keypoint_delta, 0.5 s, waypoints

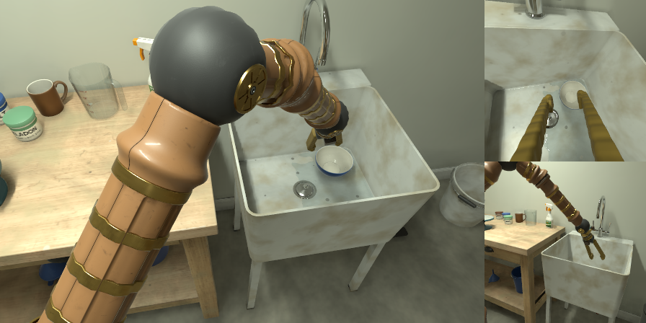R 283 842 817, 19 83 52, 97 -25 4, 68. Camera 1626, 0 76 65, 100 0 0

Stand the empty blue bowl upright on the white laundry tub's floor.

R500452488496501500505499500
